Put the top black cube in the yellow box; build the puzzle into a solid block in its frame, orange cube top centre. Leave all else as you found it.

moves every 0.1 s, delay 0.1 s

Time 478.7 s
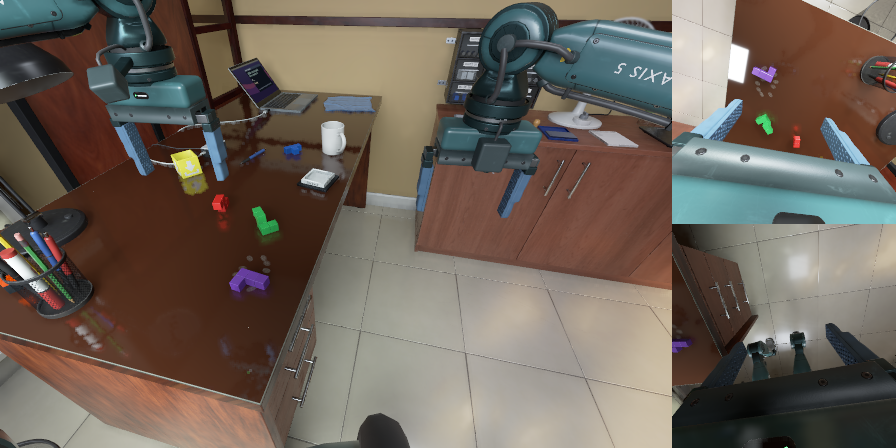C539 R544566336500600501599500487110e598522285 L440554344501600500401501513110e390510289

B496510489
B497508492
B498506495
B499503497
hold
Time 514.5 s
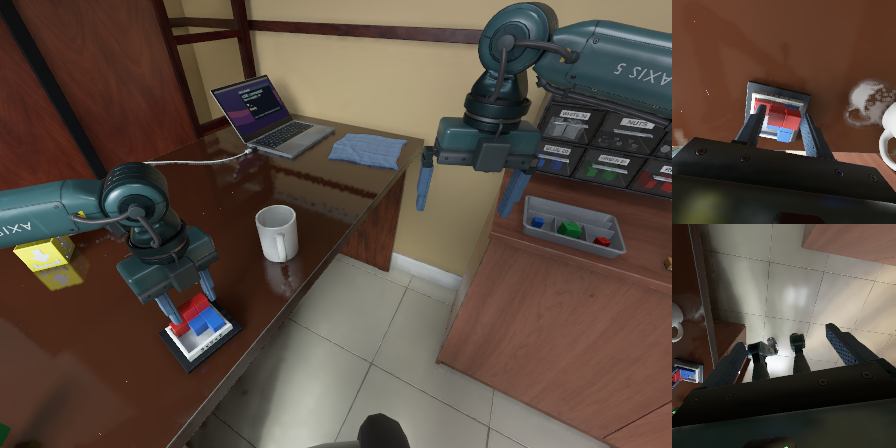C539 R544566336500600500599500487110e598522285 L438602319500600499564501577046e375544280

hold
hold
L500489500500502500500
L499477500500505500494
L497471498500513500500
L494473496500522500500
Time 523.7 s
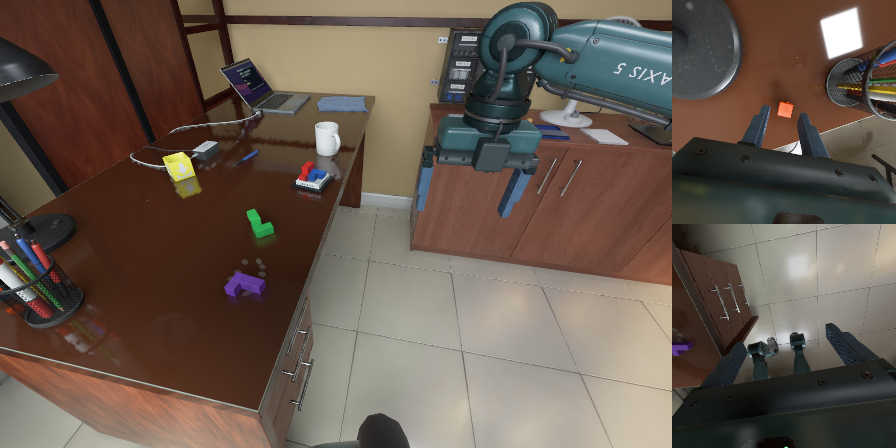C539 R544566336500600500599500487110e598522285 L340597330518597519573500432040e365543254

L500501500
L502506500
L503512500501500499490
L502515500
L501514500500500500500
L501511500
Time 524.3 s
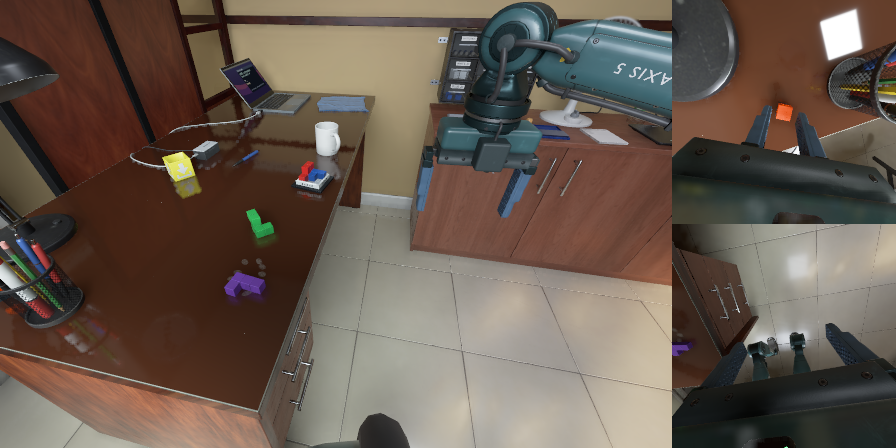C539 R544566336500600500599500487110e598522285 L341602330518596520574500432030e365543253

L500508500
L500505500
hold
hold
L500500500500500500470
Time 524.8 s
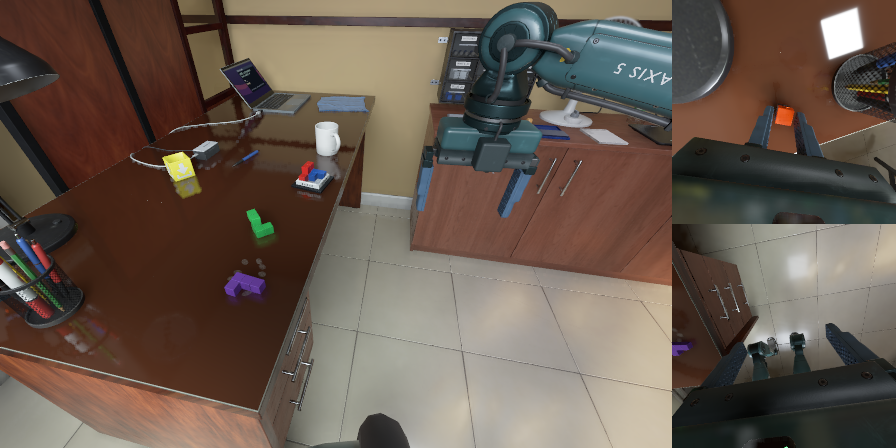C539 R544566336500600500599500487110e598522285 L341605330518596519573500432030e365543254

hold
hold
hold
hold
hold
L500487500
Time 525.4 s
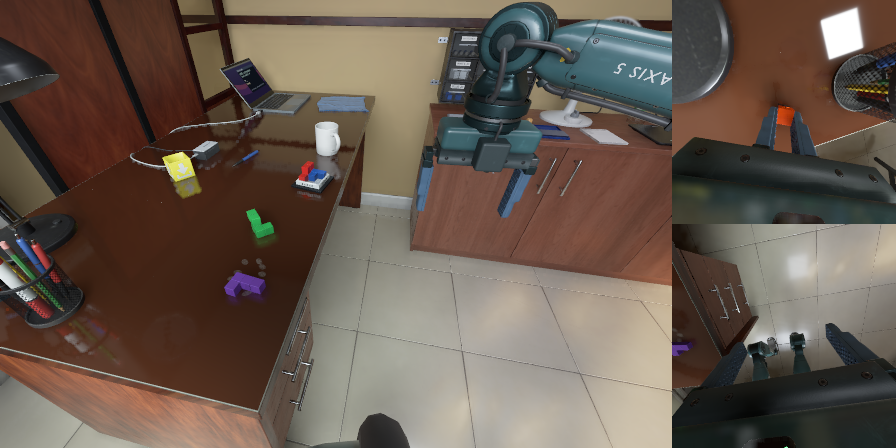C539 R544566336500600500599500487110e598522285 L341605330518596519573500432019e365543254

L500473500
L500456499
L501446498500499500500
L505442495
L509443490500499500500
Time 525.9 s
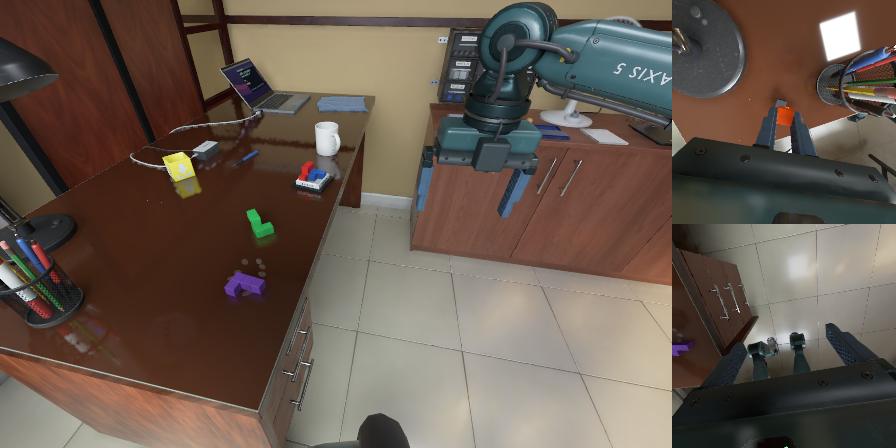C539 R544566336500600500599500486110e598522285 L342582329518596520574500433019e364542252

L514448484500498500500
L518454478
L525462471499498500500e497503480
L531470465e498507473
L536480460500498499500e499508465
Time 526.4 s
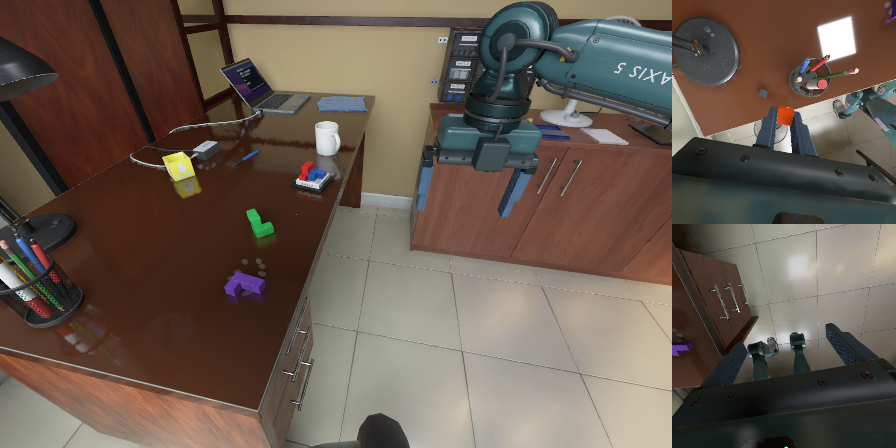C539 R544565336500600500599500486110e598522285 L353558316516596521576501435019e363542243

L540488456500498498500e501503457
Re501499500 L543495454499498499500e505495449
L546499456499498499500e510486446
L549501464499498498500e512481452
L551501473499498498500e513477461
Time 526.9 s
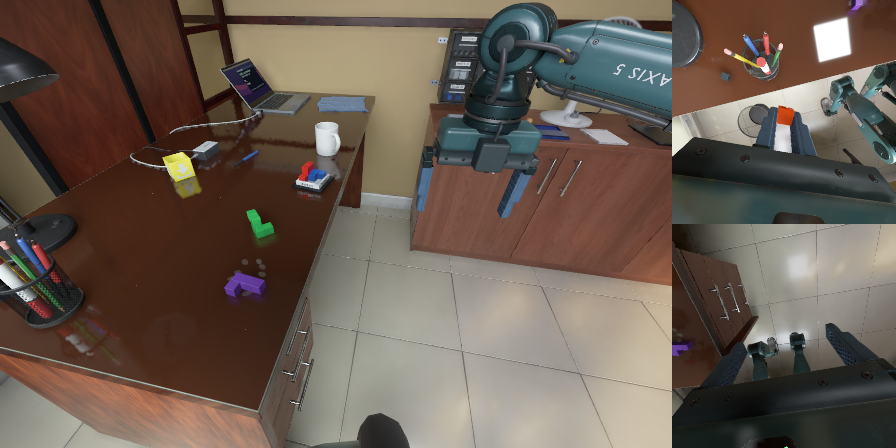C539 R544566336500600500599500486110e598523285 L376556294515596522579501439019e367539217

L550501487e507484482
L549500500500498499500
L547501516500498499500
L548501528500498499500
L545501541500498499500
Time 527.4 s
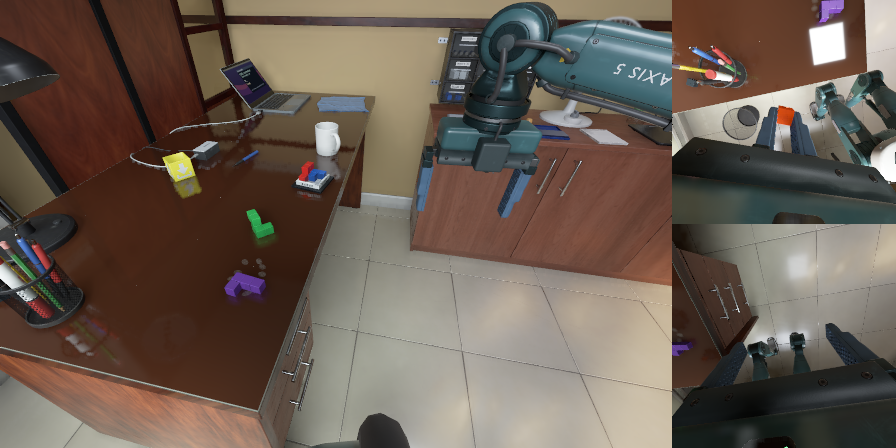C539 R544566336500600501599500486110e598523285 L401556297515596522582501442019e366534223

L541501548500498499500
L538505552500498499500
L537509552501497499500
L534516548e516522567
L529523542501498500500e517516548
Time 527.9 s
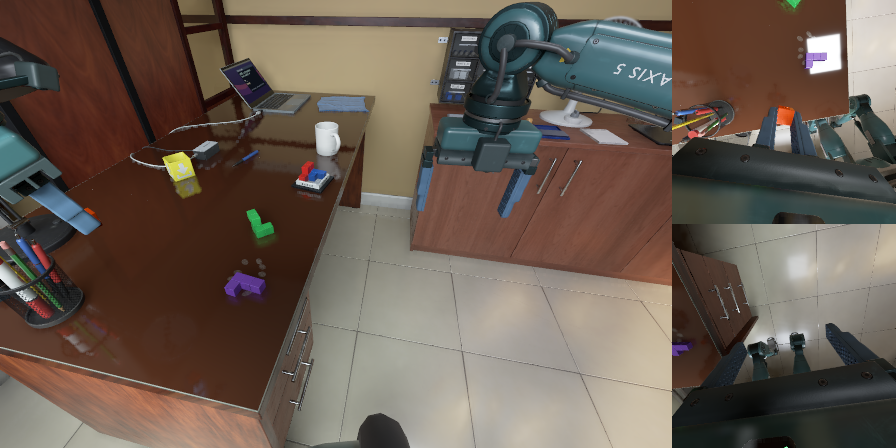C539 R544566336500600501599500487110e598522285 L421560323515596522584499446019e368544265

L523532534e513513530
L518540526500498500500e508513516
L512546517
L506547509501499500500
L502539504
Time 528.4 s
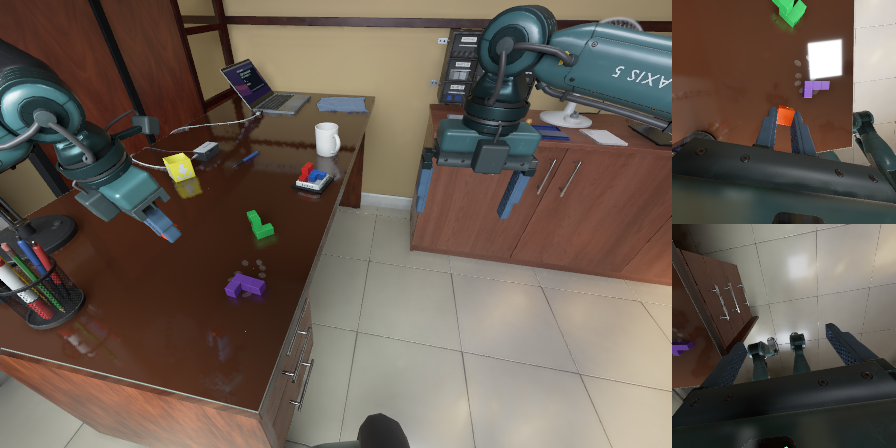C539 R544567336500600500599500487110e598523285 L430581336514596522586500448019e372551274

L499525501
L499512499
hold
hold
hold
B501498501
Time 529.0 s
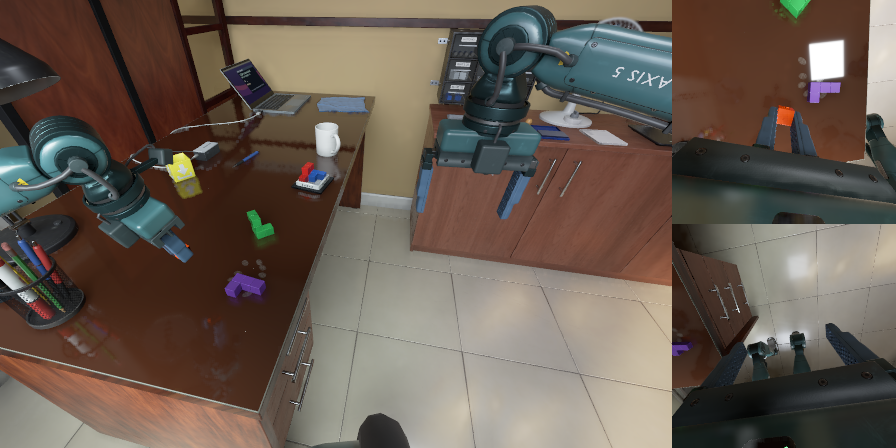C539 R544567336500600500599500486110e598523285 L430588336514596523586500448019e371552272

B505494505
B510489510
B514483516
B518478521
B522473525
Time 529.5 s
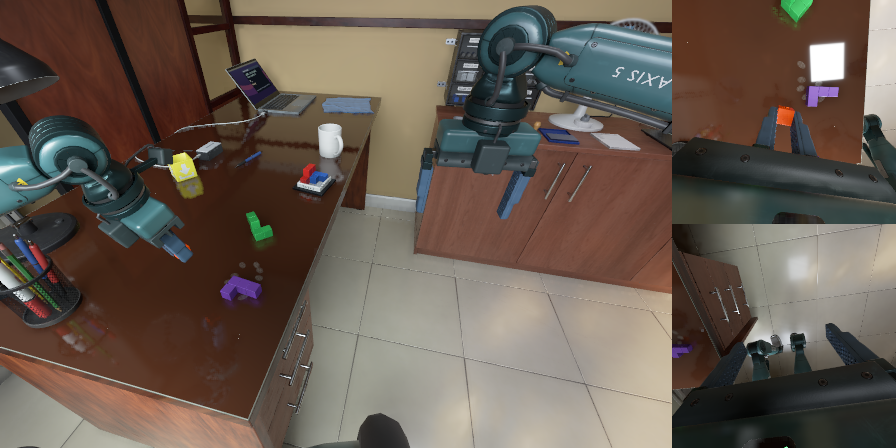C539 R544567336500600501599500486110e598523286 L430588336514596523586500448019e371552272

B526470528
B528468531
B530466533
B530465533
B530465533
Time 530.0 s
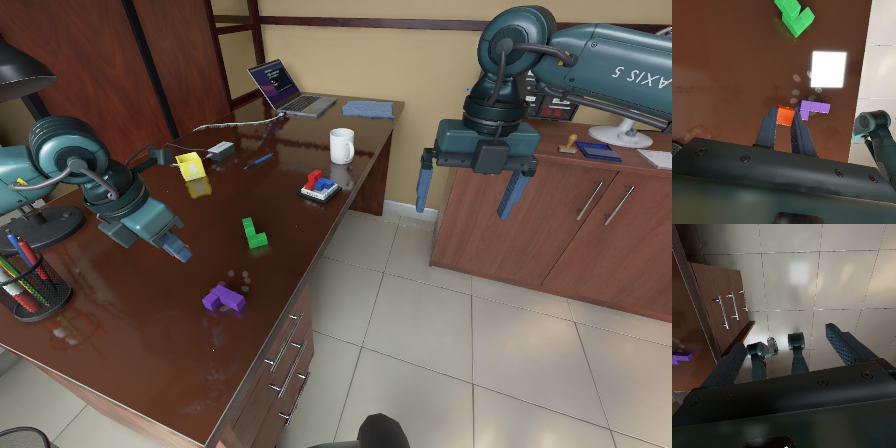C539 R544567336500600500599500487110e598523285 L430588336514596523586500448019e371552272

B528466532
B527468530
B524472527
B521476523
B516481518
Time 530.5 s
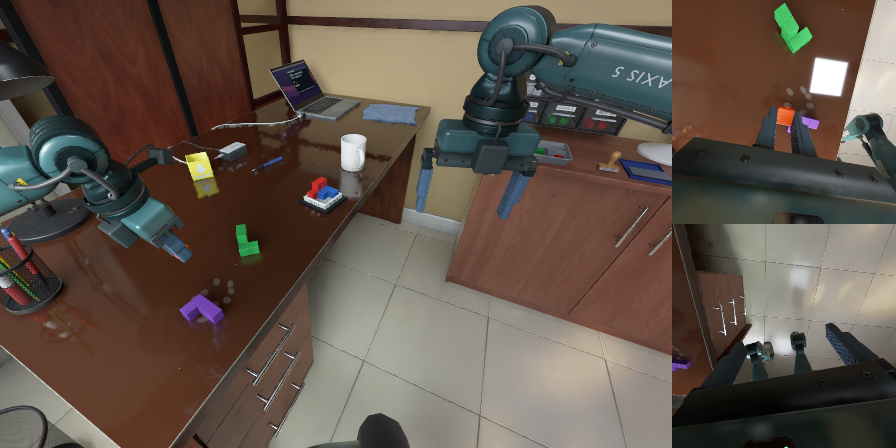C539 R544567336500600500599500487110e598523285 L430588336514596523586500448019e371552272

L500500500 B512486513
B507492508
B503496504
B503497504
B506494509
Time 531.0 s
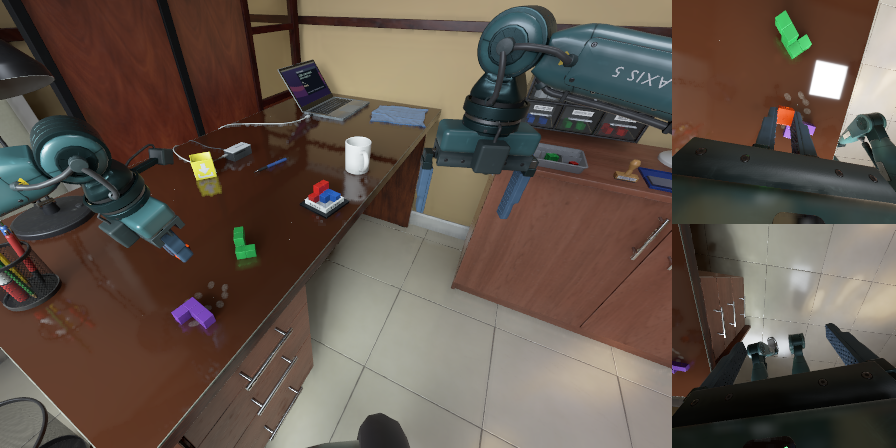C539 R544567336500600501599500487110e598523286 L430588337514596523586500448019e371552272

B511489515
B515484521
B520480527
B523477532
B527474536
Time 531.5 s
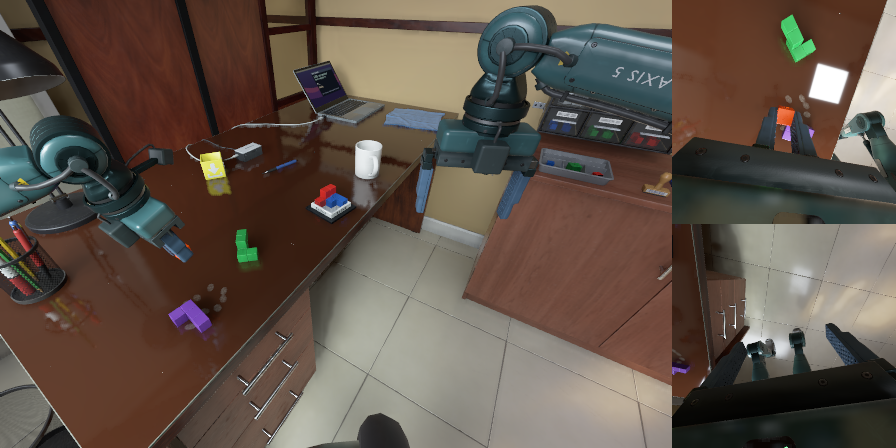C539 R544567336500600501599500487110e598523285 L430588336514596523586500448019e371552272

B530471540
B532469544
B534467547
B537466550
B538464551
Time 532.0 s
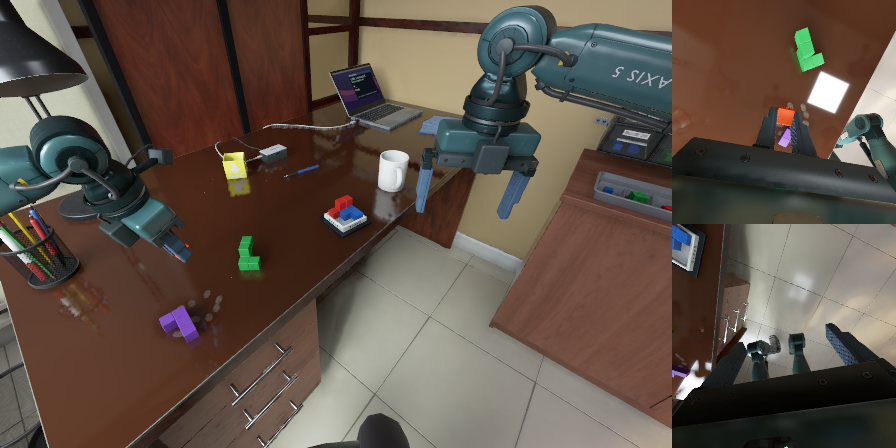C539 R544567336500600501599500487110e598523286 L430588337514596523586500448019e371552272

B538464551
B538464552
B539464552
B538464551
B537465549
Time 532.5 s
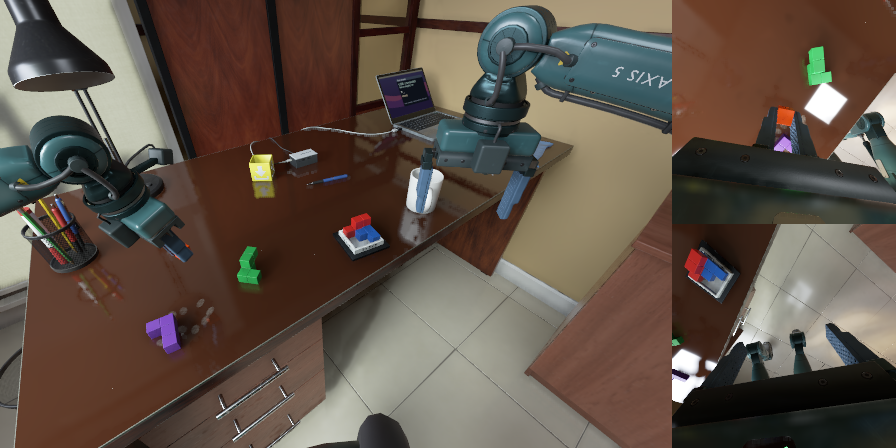C539 R544567336500600500599500487110e598523285 L430588336514596523586500448019e371552272

B535467547
B532469544
B529471541
B526474536
B523478531
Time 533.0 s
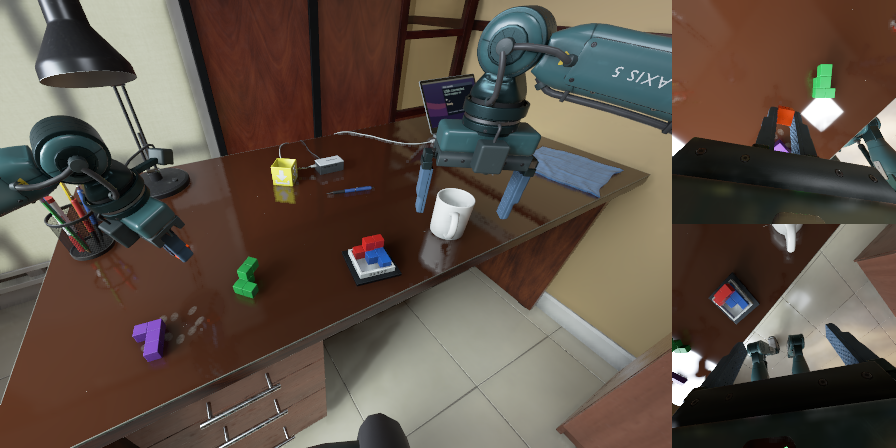C539 R544567336500600500599500487110e598523285 L430588336514596523586500448019e371552272

B520481527
B516485522
B511489515
B506493509
hold
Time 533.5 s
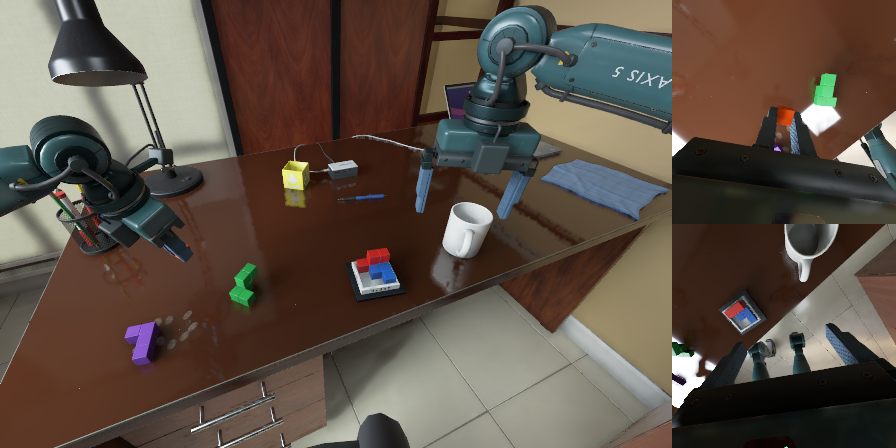C539 R544567336500600500599500487110e598523285 L430588336514596523586500448019e371552272

hold
hold
hold
hold
R500488500500502500500 L511500501500498500500
R501475499500503500500 L523501501500496500500
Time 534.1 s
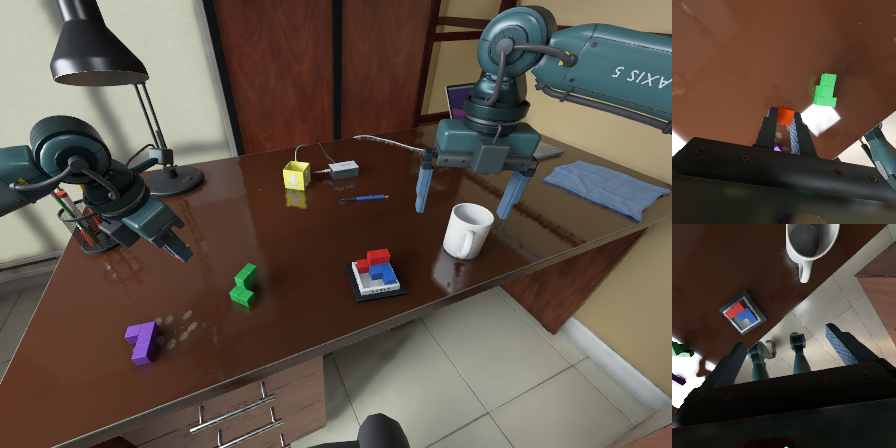C539 R544566336500600500599500486110e598522285 L430588337514596523586500449019e372553273

R503468499500504500500 L536501502500493500500
R505468500500506500500 L545501503500491500500
R508472500500506500500e498482494 L551502504500488500500
R511477500500505500500e500480491 L554502504500486500500
R514485500500504500500e503487491 L555502504500485500500
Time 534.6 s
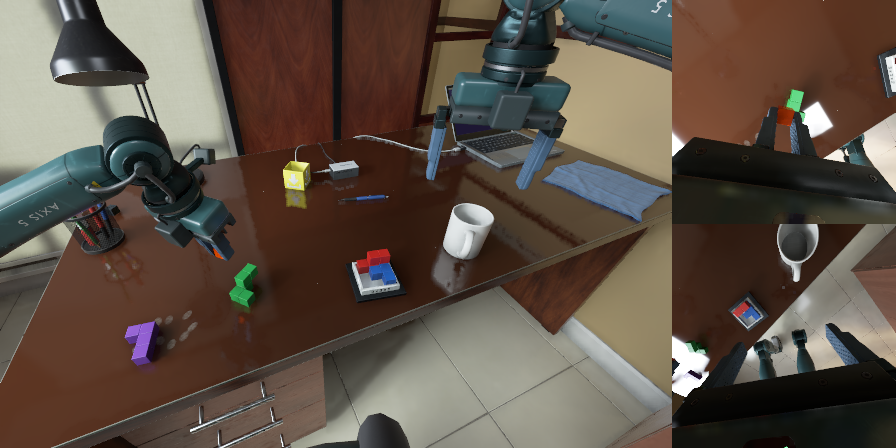C539 R547551336500600500597500477110e597513283 L453589338510596525593500464019e388561293

R518491500499504500500 L555502503500485500500e547503538
R524497500499505500500 L553502503500485500500e545493533
R528501500500505500500 L553502503500484500500e546484530
R523506500 L553502503500484500500e548478527
R515509500500502500500 L554502504500485499500e552481523
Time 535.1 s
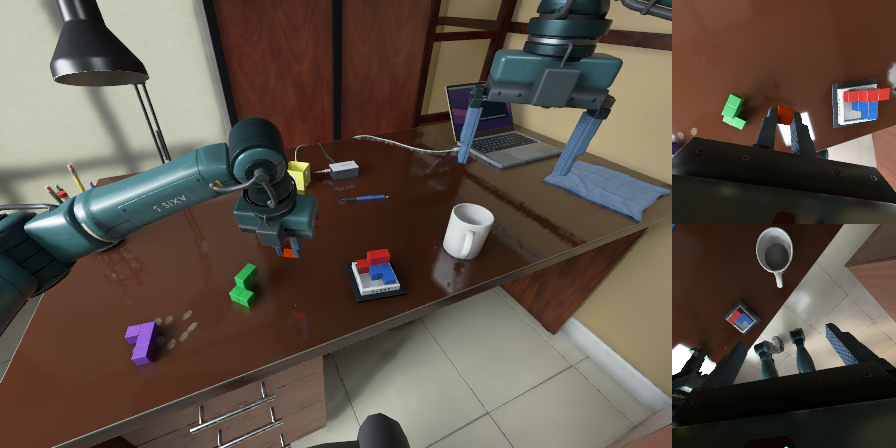C539 R558548336500600500595500469110e602514278 L482591340502597526600500492019e414556311

R507507500 L554503504500486499500e554483518
L553504503500486499500e554489512
R500500500 L549505502501488500500e553494507
L542507502500491500500e544501502
L530508502500495499500e531503500
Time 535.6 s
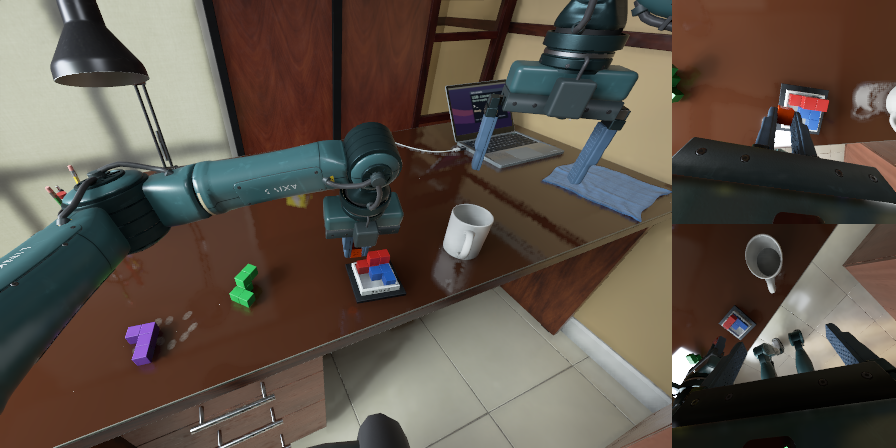C539 R561550336500600500595500468110e603514278 L510592342495596526599501517019e442551317

L517508501500497499500
L507506501
hold
hold
hold
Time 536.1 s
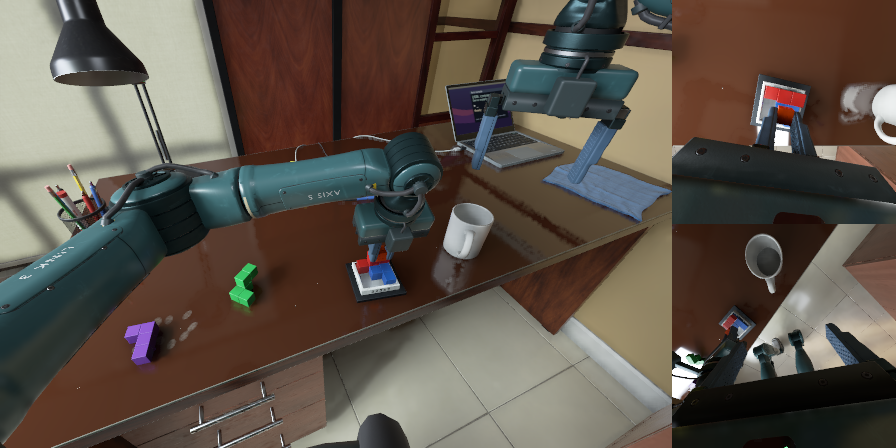C539 R561550336500600500595500468110e603514278 L516595343495597526598500521019e446552317

hold
L499501500
L498502499
L497503499
L498503500
L499504500
L500504500
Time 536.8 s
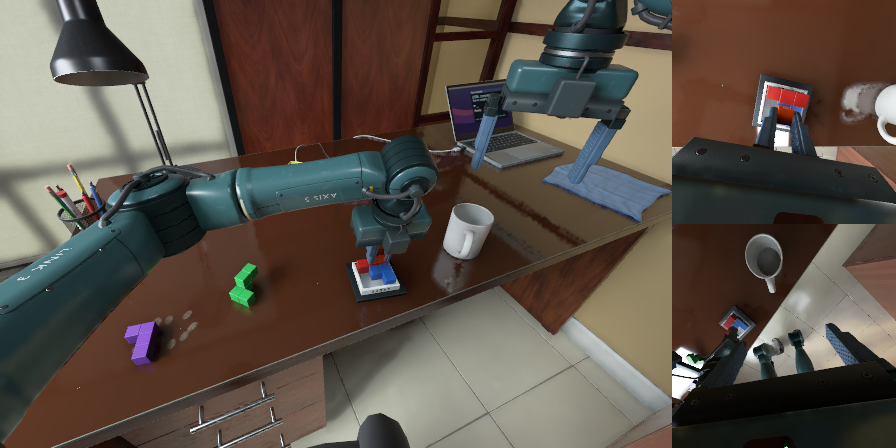C539 R561550336500600500595500468110e603514278 L515596343495597526598500520019e445553316

L500504500
L500504500
L500504500
L500504500
L500505500
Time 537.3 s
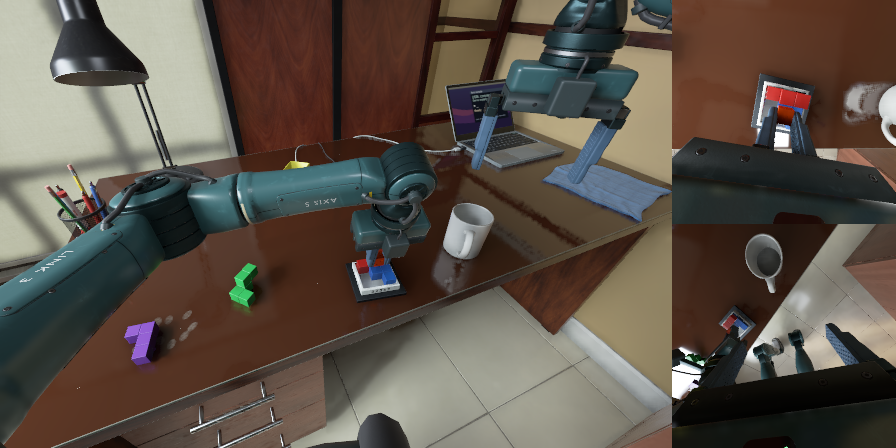C539 R561550336500600500595500468110e603514278 L515599343495597526598500520019e445554316

L500505501
L500505501
L500505501
L499505500
L499504500
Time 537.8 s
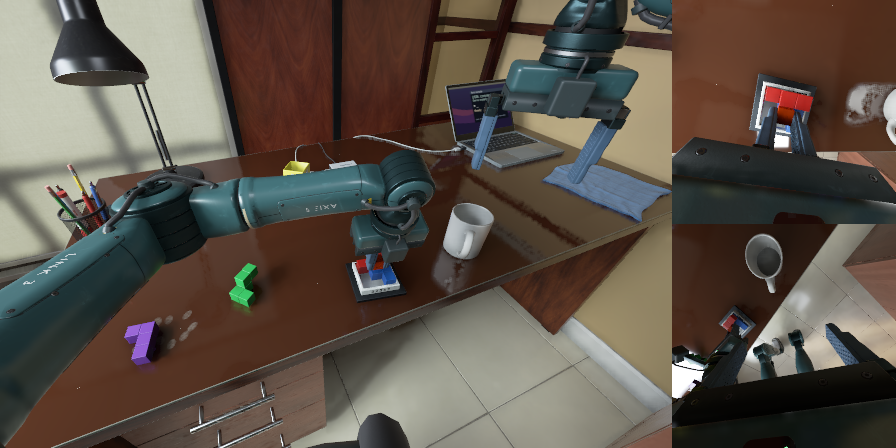C539 R561550336500600500595500468110e603514278 L515601343495597526598500521019e445555316

L500503500
L500503500
L500503500
hold
hold
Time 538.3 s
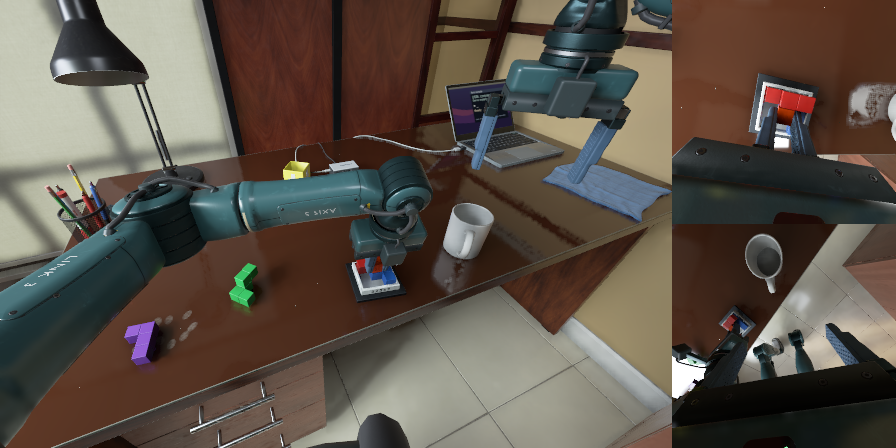C539 R561550336500600500595500468110e603514278 L515603343495597526598500521019e445556316

hold
L500500500500500501510
L500500500500500501506
hold
hold
hold
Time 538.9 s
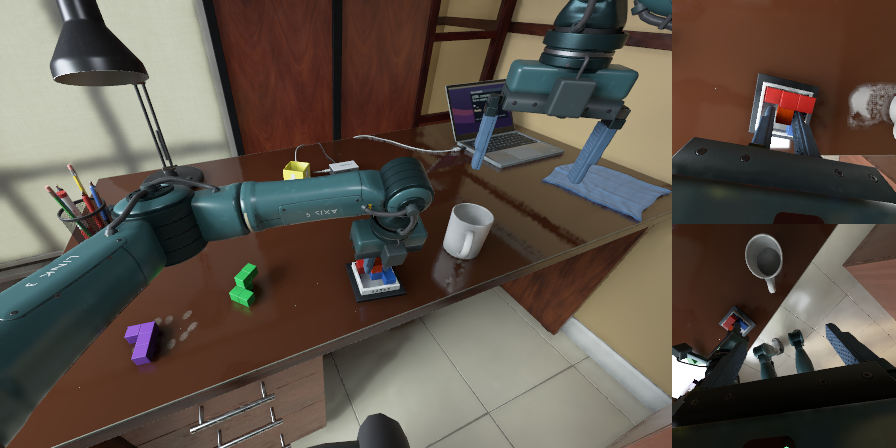C539 R561550336500600500595500468110e603514278 L515603343494596526598501520025e445556316

hold
L500489500500501500500
L499478500500503500536
L491476500501509501500
L483483500501516502500
L475489501501522503500
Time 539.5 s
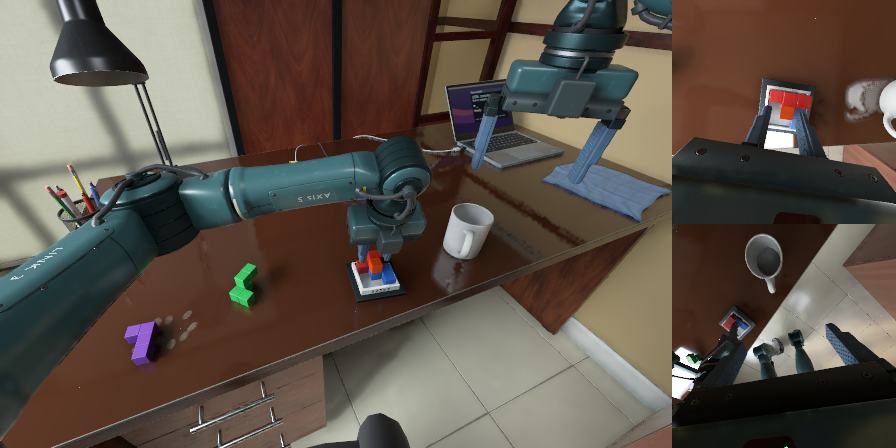C539 R561550336500600500595500468110e603514278 L511595343496596527600502507044e440551317

L471493500500527504500
L470496500500529504500
L470498500500530504500
L471499500499531504500
L473500499499531505500
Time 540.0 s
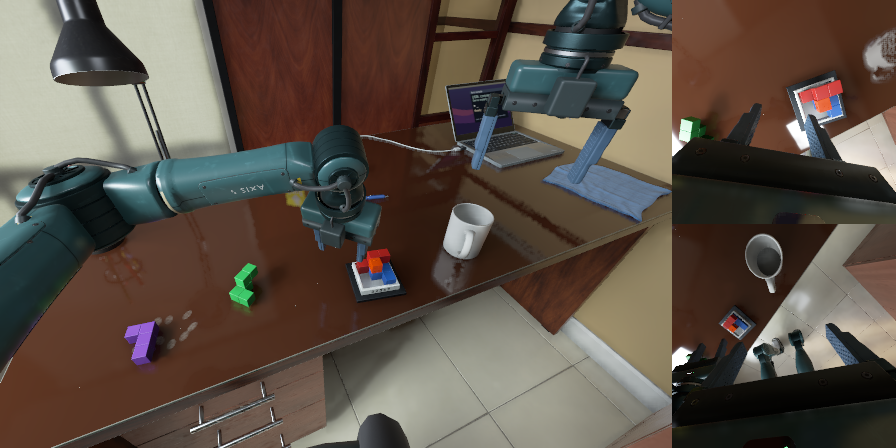C539 R561550336500600500595500468110e603514278 L496592343504596527589509455061e421549314

L473500499498531505500
L473500499498531505500
L473500499498531505500
L474501499498531506500
L473501499497531506500
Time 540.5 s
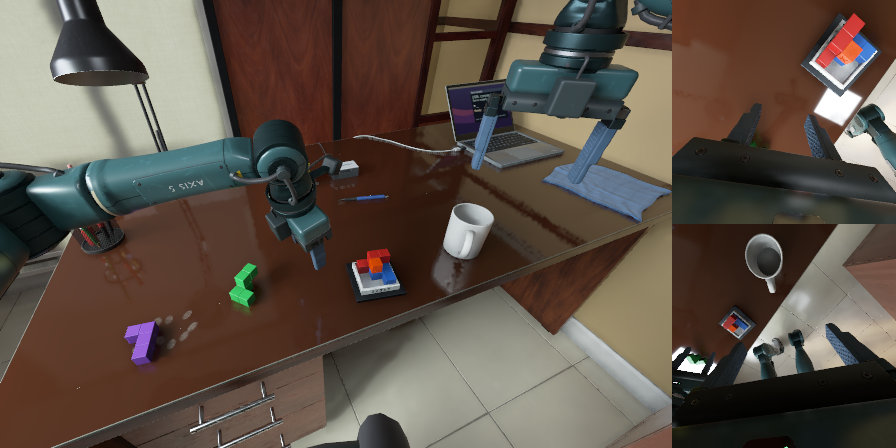C539 R561550336500600500595500468110e603514278 L481592342509598520549513414061e406548309

L472500498496531506500
L471500498496531506500
L470501499496531506500
L469503499496530506500
L467504499495529506500
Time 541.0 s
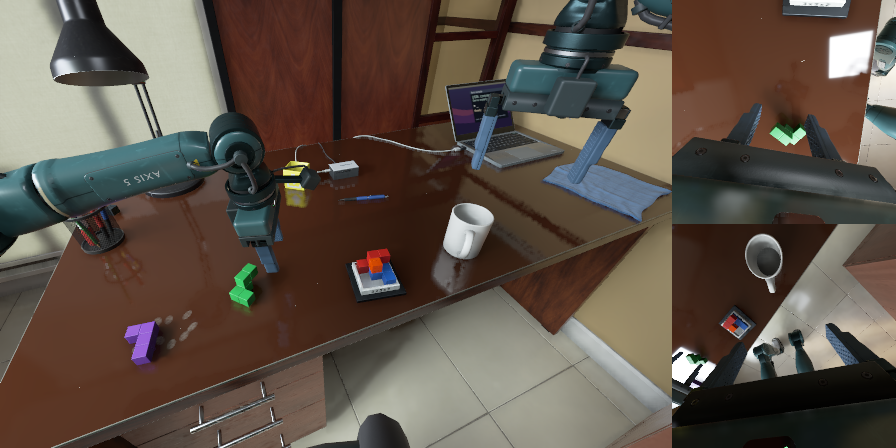C539 R561550336500600500595500468110e603514278 L465593341507599509493509401061e396547303

L468507498495526506500
L471509498496523505500
L481511499497516504500
L489510500498509502500
L495507500499504501500
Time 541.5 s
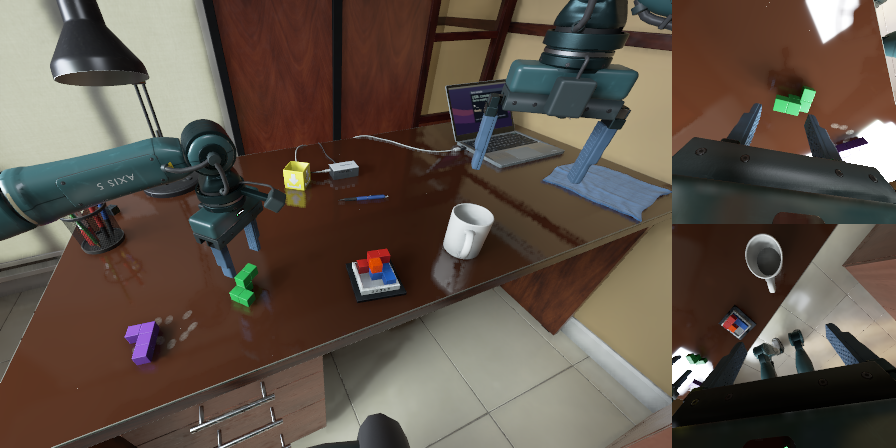C539 R561550336500600500595500468110e603514278 L453597340501600500459501409061e391548299

hold
hold
hold
L501509499500499500500
L501517498500499500490
L500518499
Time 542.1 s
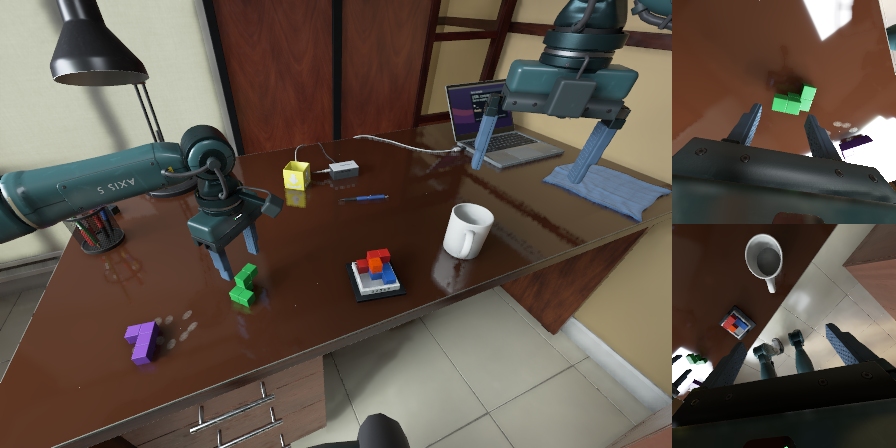C539 R561550336500600500595500468110e603514278 L453601340500600500458500409061e391550298

L500513500500499499500
L500508500
L500503500500500500500
hold
L500500500500500500460
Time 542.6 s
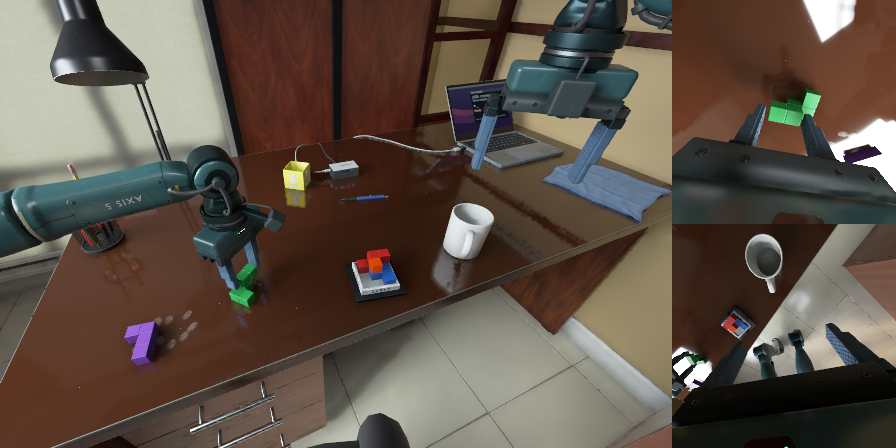C539 R561550336500600500595500468110e603514278 L453606340501600500459500409051e391551298

L500499500500500500460
L500500500500500500460
L500500500500500500460
hold
hold
L501488500500499500500
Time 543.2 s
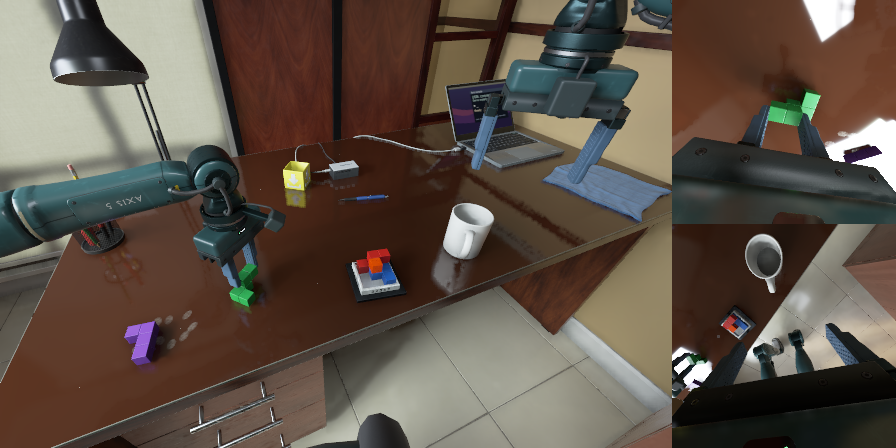C539 R561550336500600500595500468110e603514278 L453606340501600500459500409040e391551298

L502477500500497500500
L507471501500495500500
L512471501500493500500
L519474502500492500500e514487512
L525480502500491500500
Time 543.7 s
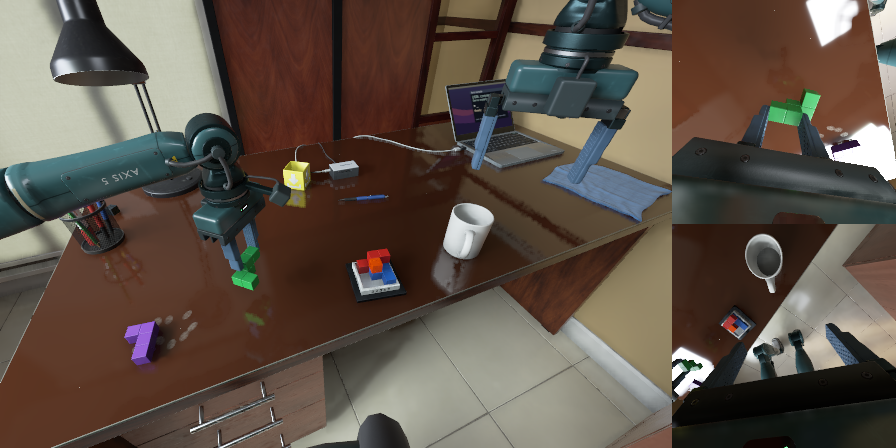C539 R561550336500600500595500468110e603514278 L458592340501600500468500405040e394546301

L533485503500489501500
L540490503500487500500
L546494503500485500500
L551497504500483500500
L555500504501482500500
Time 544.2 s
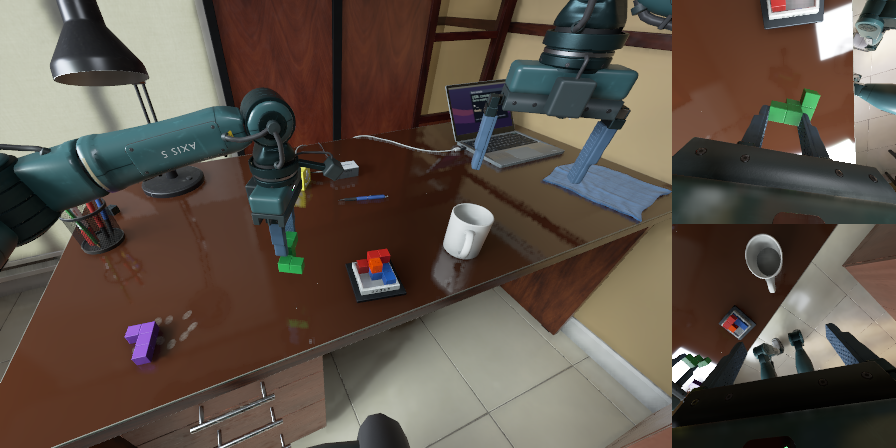C539 R561550336500600500595500468110e603514278 L480587342500600500494500400040e413543312

L556501504501483500500
L553503504501485500500
L548505504500488500500
L535507503500492499500
L521508502501496499500
